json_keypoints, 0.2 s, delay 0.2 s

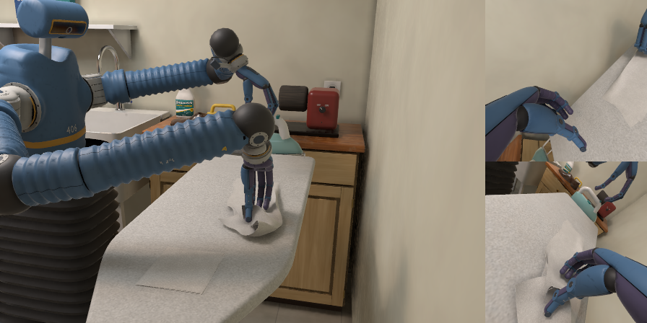R 834 -394 906, 0 -5 -100, 0 100 -5, 60, tips 15 4 143, 23 79 142, 6 79 142, -11 79 138. L 761 -30 1050, -2 0 -100, -100 3 2, 50, tips 15 -9 144, 23 -74 142, 6 -74 142, -11 -74 137. Camera 1007 -1290 1294, -21 94 -29, 98 22 2
{"right": {"points": [833.9, -388.4, 1025.9, 833.7, -434.3, 908.1, 834.0, -354.6, 904.0], "thumb": [14.6, 4.1, 143.3], "index": [23.4, 78.8, 142.3], "middle": [5.9, 79.1, 142.2], "ring": [-10.8, 79.4, 137.7]}, "left": {"points": [762.8, -30.4, 1170.1, 726.2, -29.0, 1050.7, 795.7, -30.8, 1049.6], "thumb": [14.8, -9.0, 143.9], "index": [23.2, -73.6, 142.1], "middle": [5.8, -73.7, 142.1], "ring": [-10.8, -74.3, 137.2]}}

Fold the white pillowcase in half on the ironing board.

{"right": {"points": [833.9, -388.3, 1037.1, 833.7, -433.9, 919.3, 834.0, -354.8, 915.3], "thumb": [14.5, 3.8, 143.5], "middle": [5.9, 78.5, 141.7], "ring": [-10.6, 79.5, 138.2]}, "left": {"points": [762.8, -30.5, 1170.1, 726.0, -29.1, 1050.7, 795.8, -30.9, 1049.6], "thumb": [14.6, -8.0, 143.7], "index": [23.2, -73.3, 141.9]}}
